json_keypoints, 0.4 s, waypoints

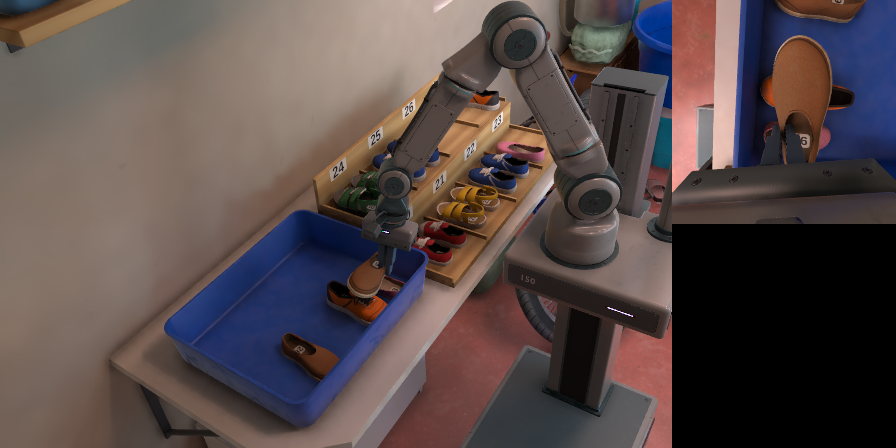R 346 -325 115, 19 -7 -98, 20 -97 11, 5. Base. Camera 1201 318 1076, -59 -53 -61, -59 80 -12
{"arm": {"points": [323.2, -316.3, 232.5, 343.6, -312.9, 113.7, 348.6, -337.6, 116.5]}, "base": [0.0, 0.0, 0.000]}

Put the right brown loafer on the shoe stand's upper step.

{"arm": {"points": [307.3, -322.0, 279.9, 329.6, -319.6, 161.6, 331.4, -339.4, 163.2]}}
